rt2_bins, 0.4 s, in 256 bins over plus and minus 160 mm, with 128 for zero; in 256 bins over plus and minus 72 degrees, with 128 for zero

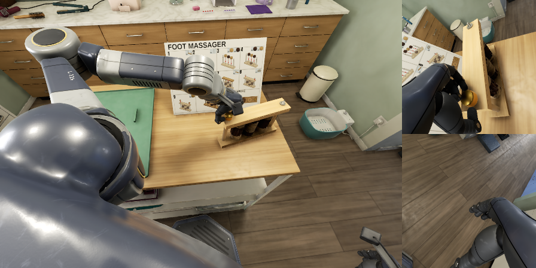R 276 -328 888, -17 12 -98, 80 -56 -21, 96, tips 15 -12 123, 21 106 124, 4 106 125, -13 107 122, -28 104 102. L 443 163 1019, -1 0 -100, -95 30 1, 20, tips 17 -23 107, 17 -72 108, 6 -43 75, -10 -40 66, -21 -39 60. Base. Head 33 56. Camera 92 40 1446, 47 31 -83, 55 -83 0

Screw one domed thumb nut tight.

0 128 128 128 128 128 128 0 128 128 128 128 128 128 128 128 128 128 128 128 128 128 128 127 128 128 128 128 194 202 128 128 128 128 128 128 128 128 128 128 128 128 128 128 128 128 128 128 128 128
